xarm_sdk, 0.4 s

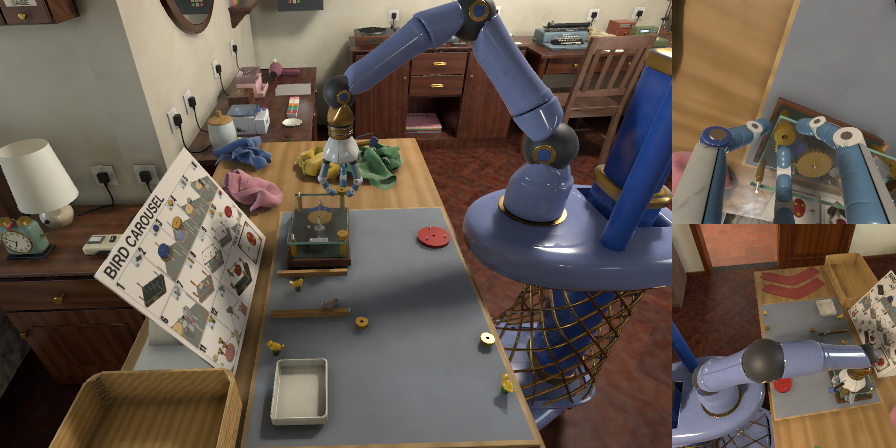R 539 -66 102, 0 0 -100, 15 99 0, 34, tips 0 -25 147, 21 12 147, -21 12 146. Base. Camera 556 849 648, 0 -81 -58, -100 2 -3
arm.set_servo_cartesian([539.4, -66.4, 102.4, 179.8, 0.1, 171.3])
arm.set_gripper_position(201)
arm.move_thumb(0.0, -25.2, 146.7)
arm.move_index(21.2, 12.3, 146.6)
arm.move_middle(-21.4, 12.3, 146.5)
base.move(0.0, 0.0, 0.0)

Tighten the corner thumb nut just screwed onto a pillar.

arm.set_servo_cartesian([539.5, -66.0, 103.0, 179.8, 0.1, 213.0])
arm.set_gripper_position(169)
arm.move_thumb(0.0, -21.2, 146.7)
arm.move_index(18.2, 10.3, 146.6)
arm.move_middle(-18.3, 10.8, 146.5)
base.move(0.0, -0.1, 0.0)
